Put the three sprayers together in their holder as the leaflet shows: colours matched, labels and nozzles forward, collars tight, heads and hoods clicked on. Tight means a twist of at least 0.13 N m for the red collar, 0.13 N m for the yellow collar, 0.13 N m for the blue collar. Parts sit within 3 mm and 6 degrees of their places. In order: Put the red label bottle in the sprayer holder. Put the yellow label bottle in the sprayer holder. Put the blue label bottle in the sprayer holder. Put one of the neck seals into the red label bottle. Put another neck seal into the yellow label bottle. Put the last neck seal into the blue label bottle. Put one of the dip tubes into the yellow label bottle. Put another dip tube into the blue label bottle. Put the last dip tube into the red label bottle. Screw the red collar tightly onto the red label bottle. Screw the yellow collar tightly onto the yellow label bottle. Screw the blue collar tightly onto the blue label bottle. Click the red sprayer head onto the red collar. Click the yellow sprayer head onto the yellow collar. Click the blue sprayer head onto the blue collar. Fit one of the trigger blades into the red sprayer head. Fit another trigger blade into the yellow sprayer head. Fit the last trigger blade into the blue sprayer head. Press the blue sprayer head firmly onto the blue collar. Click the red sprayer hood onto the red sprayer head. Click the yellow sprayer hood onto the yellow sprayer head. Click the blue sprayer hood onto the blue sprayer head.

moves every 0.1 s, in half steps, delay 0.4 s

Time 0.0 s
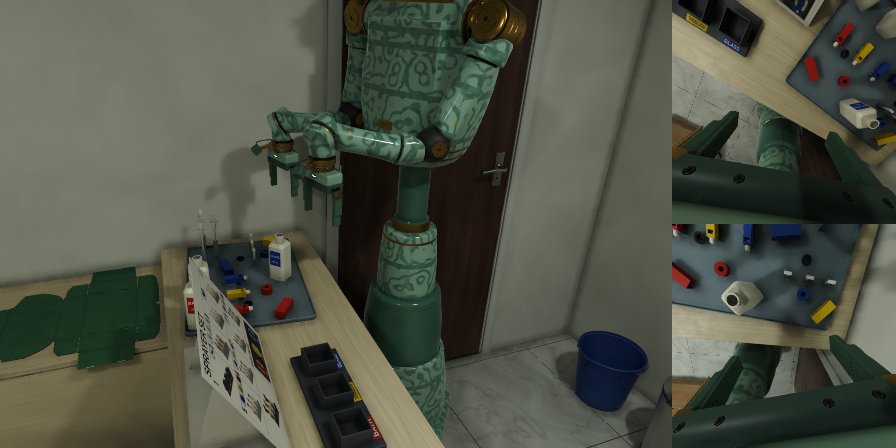C525 R460645623500600500439500579110e514595672 L493633544500600500439500579110e563588560

hold
Le504500482
L500498500e508496455
Le510492434
Le508486426
Le505480425
Le502472427
Le499466426
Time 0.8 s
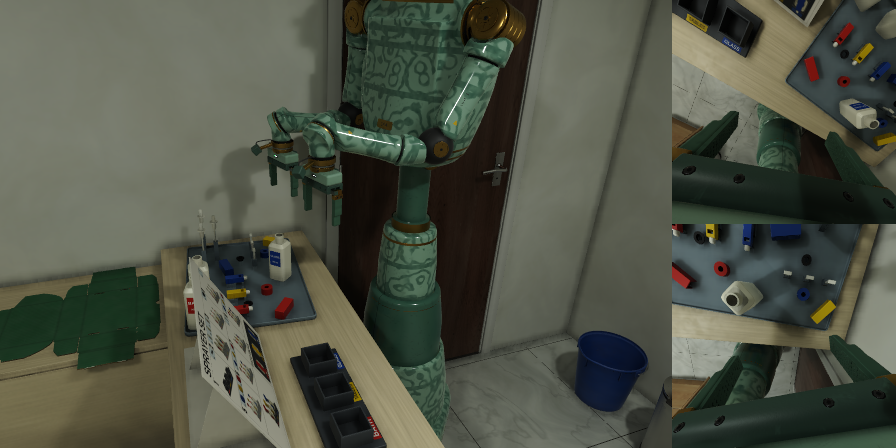C525 R460645623500600500439500579110e514595672 L493633544500600499439501579110e564587552

Le495462430
L502498499e493460436
L515490494e507470449
L530480488
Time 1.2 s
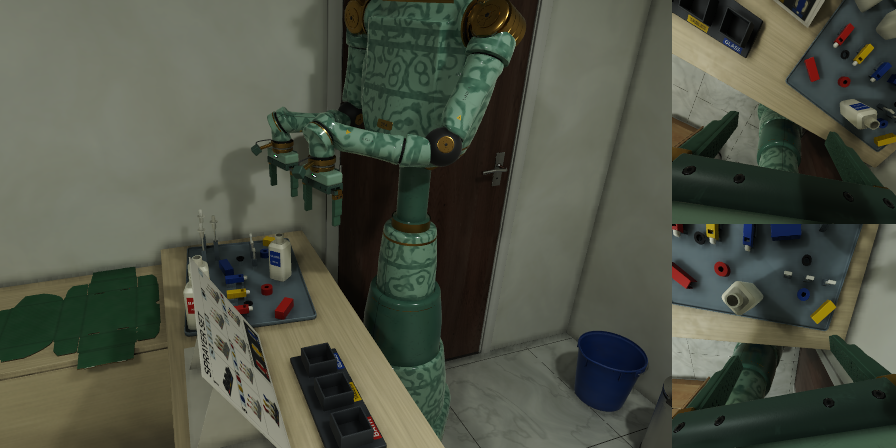C525 R460645623500600500439500579110e514595672 L493633544500600499439501579110e565582537

L556466482
R503498501 L577456475e564484441
L590446468
L594442463
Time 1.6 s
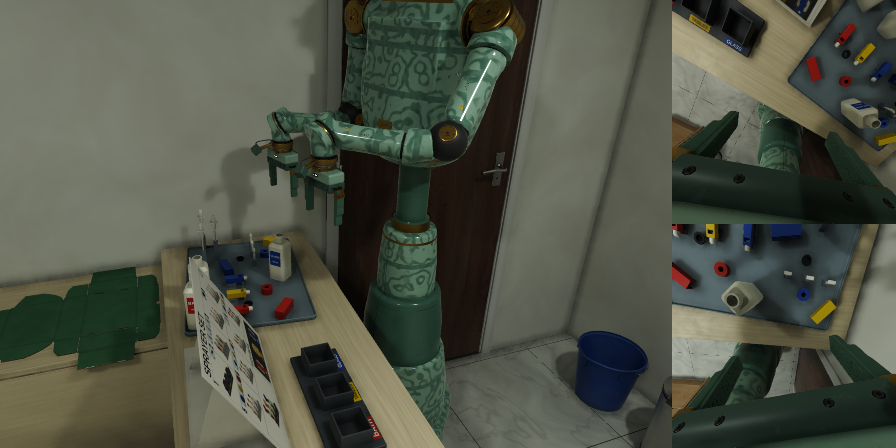C525 R460645623500600500439500579110e514595672 L496631543500600499439500579110e566576526

L597440462
L597442464
L595442465
L594440463
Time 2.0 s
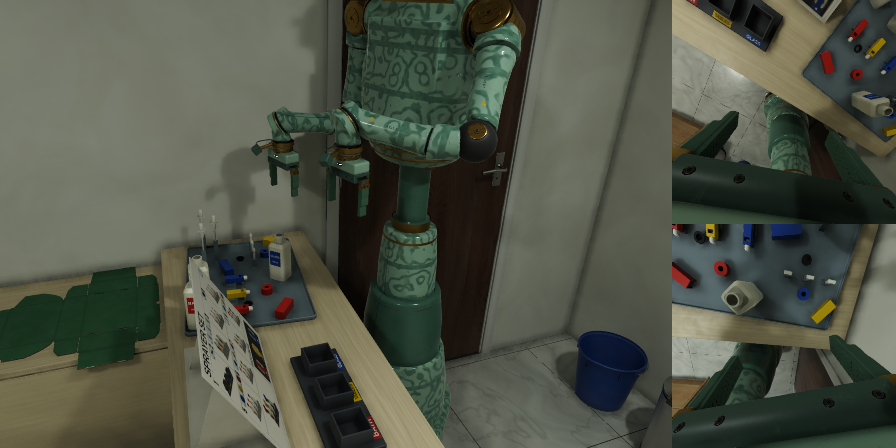C525 R461645623500600500439500579110e514595672 L514620536499600500439500579110e582571513

L592442464
L591446467e592436478
L580454471e584442487
L561462479
